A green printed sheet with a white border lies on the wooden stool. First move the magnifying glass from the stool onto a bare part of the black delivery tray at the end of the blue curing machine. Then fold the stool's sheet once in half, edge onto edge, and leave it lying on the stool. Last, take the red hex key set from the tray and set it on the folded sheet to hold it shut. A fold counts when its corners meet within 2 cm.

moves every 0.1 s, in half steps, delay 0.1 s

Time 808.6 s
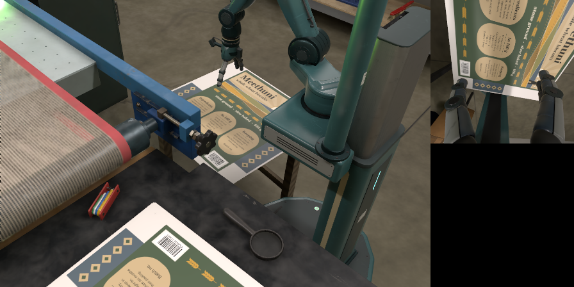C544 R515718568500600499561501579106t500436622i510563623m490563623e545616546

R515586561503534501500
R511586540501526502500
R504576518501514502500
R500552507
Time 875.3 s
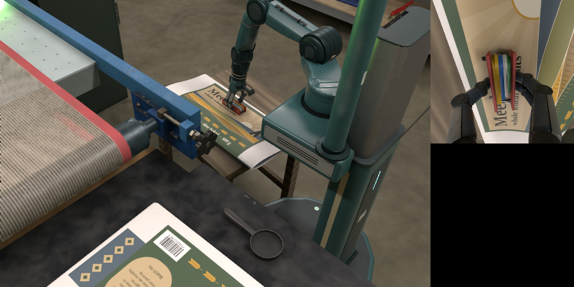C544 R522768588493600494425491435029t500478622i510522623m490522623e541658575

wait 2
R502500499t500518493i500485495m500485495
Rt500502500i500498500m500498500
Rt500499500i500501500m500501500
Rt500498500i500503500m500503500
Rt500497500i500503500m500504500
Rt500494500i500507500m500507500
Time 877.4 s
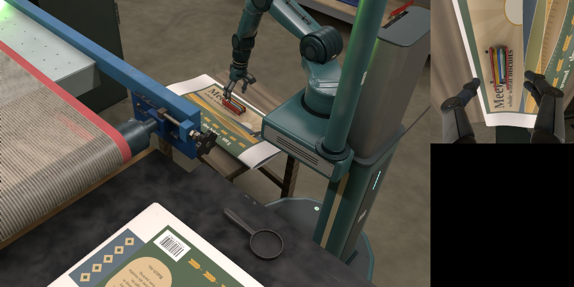C544 R522752588492600495425491435069t500458622i510541624m490542623e544643572

R509404485
R510414486
R509432487499500498500
R506454491
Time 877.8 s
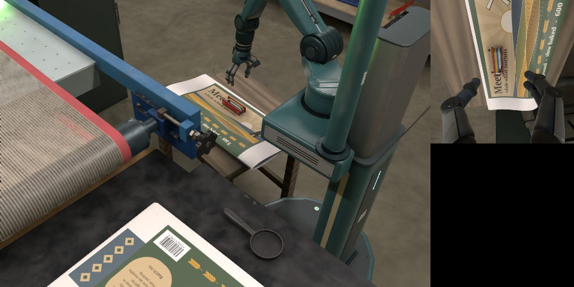C544 R524732585492600495425491435069t500458622i510541624m490542623e550628564

R502478496
hold
hold
hold
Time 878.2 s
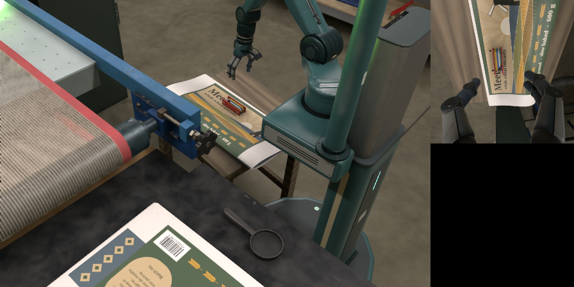C544 R525726584493600494424491435069t500458622i510541624m490542623e553624561

hold
hold
R498500497
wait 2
R502498499
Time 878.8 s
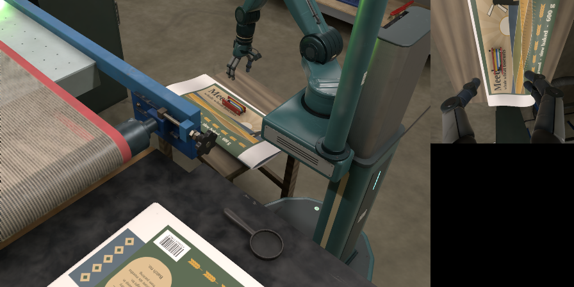C544 R524726584493600494424491435069t500458622i510541624m490542623e552624561

hold
hold
hold
hold
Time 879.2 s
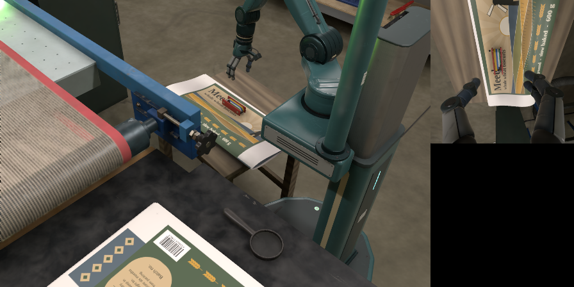C544 R524726584493600494424491435069t500458622i510541624m490542623e552624561

hold
hold
hold
hold
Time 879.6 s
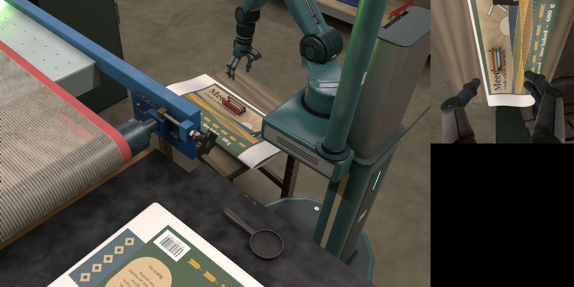C544 R524726584493600494424491435069t500458622i510541624m490542623e552624561

done
